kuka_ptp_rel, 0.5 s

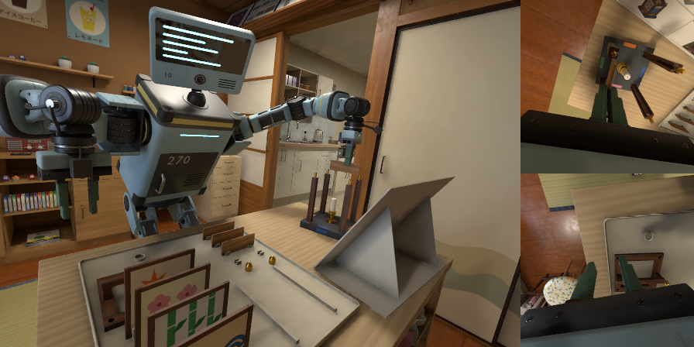R joints 108 88 -67 125 95 -98 36, 379 -424 158, 0 0 -100, -2 100 0, 36. L joints 157 39 -129 68 120 -87 -156, 611 374 252, 0 0 -100, 9 -100 0, 4. Torso joints 327. Base. Camera 957 -531 360, -64 74 -19, 74 67 9

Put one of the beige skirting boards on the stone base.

R: PTP_REL {A1 -0.09, A2 0.03, A3 -0.08, A4 0.01, A5 -0.07, A6 0.12, A7 -0.02}
L: PTP_REL {A1 -2.29, A2 1.32, A3 2.70, A4 1.06, A5 -2.54, A6 0.21, A7 1.12}
L: GRIP(0.5)
